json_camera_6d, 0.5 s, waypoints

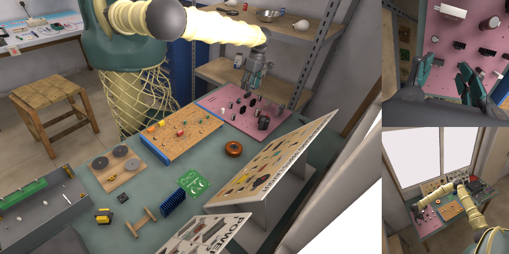R 299 -211 1027, 0 74 67, -77 43 -48, 60. Base. Camera 629, 0 -74 -68
{"arm": {"position": [0.299, -0.211, 1.027], "rotation": [0.644, 0.518, -0.564, -0.765, 0.433, -0.476], "gripper": 0.060}, "base": [0.000, 0.000, 0.000]}

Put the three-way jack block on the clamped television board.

{"arm": {"position": [0.314, -0.199, 1.058], "rotation": [0.688, 0.488, -0.537, -0.726, 0.470, -0.502], "gripper": 0.064}, "base": [0.000, 0.000, 0.000]}
